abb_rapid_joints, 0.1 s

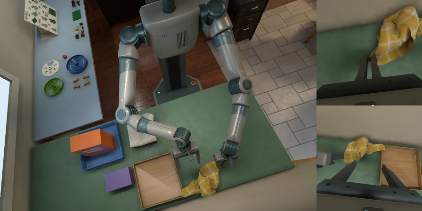R joints 67 23 -67 85 47 -87 54, 775 -116 180, 42 0 -91, 1 -100 0, 100. L joints 63 8 -68 44 58 -67 32, 817 82 17, 23 -13 -96, -3 -99 13, 13. Torso joints 776. Base. Camera 843 -139 1244, -40 -6 -91, 23 96 -16
T_ROB_R: MoveAbsJ [67.0,22.5,-66.6,85.2,46.7,-86.7,54.1], vmax, fine, tool0;
T_ROB_R: g_MoveTo 100.1;
T_ROB_L: MoveAbsJ [63.3,8.5,-68.3,44.4,58.4,-66.8,32.3], vmax, fine, tool0;
T_ROB_L: g_MoveTo 13.1;
Set_torso [776.0];
Set_base [0.0,0.0,0.0];

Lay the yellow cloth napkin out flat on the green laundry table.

T_ROB_L: MoveAbsJ [62.9,8.8,-68.1,45.0,58.4,-66.2,32.5], vmax, fine, tool0;
T_ROB_L: g_MoveTo 10.5;
Set_base [-0.1,-0.2,0.0];
